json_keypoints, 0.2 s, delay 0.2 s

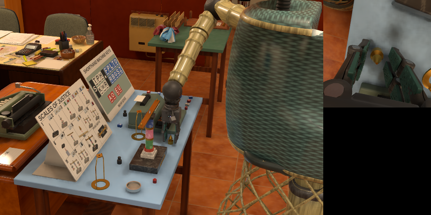R 497 -217 35, 0 0 -100, 98 18 0, 38. Base. Camera -141 1404 997, 35 -83 -42, -92 -40 3
{"arm": {"points": [497.3, -216.9, 155.1, 468.3, -222.7, 35.2, 525.3, -212.1, 34.9]}, "base": [0.0, 0.0, 0.000]}

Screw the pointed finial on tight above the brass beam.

{"arm": {"points": [496.8, -217.7, 141.8, 468.4, -223.2, 21.8, 525.5, -212.5, 21.8]}}
